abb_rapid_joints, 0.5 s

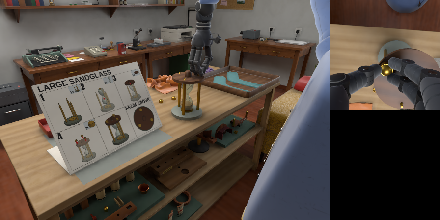R joints 150 39 -129 123 -70 39 76, 599 -229 215, 0 0 -100, 2 100 0, 10, tips 0 -18 176, 15 15 178, -15 15 178. Torso joints 438. Base. Camera 24 578 493, 63 -64 -44, -71 -70 -1
MoveAbsJ [150.2,38.6,-128.9,122.7,-69.6,38.8,76.5], vmax, fine, tool0;
g_MoveTo 10.4;
Set_thumb [0.0,-17.8,176.3];
Set_index [15.2,14.9,177.6];
Set_middle [-15.2,15.2,177.6];
Set_torso [438.4];
Set_base [0.0,0.0,0.0];

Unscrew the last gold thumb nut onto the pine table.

MoveAbsJ [149.5,38.8,-127.9,122.6,-70.5,38.7,34.2], vmax, fine, tool0;
g_MoveTo 0.3;
Set_thumb [0.0,-4.7,171.2];
Set_index [15.2,5.4,173.9];
Set_middle [-15.2,5.0,173.7];
Set_base [0.0,0.1,0.0];
